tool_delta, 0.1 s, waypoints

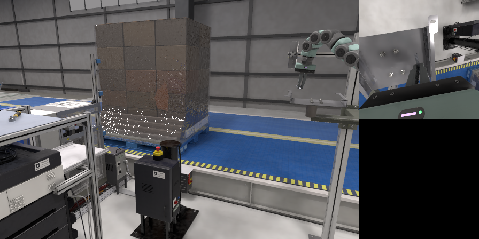R 771 167 1531, -3 98 18, -92 -10 38, 7. Base. Camera 1661, 0 24 97, 100 0 0

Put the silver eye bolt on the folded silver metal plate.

R523486557511514508493 B500500500
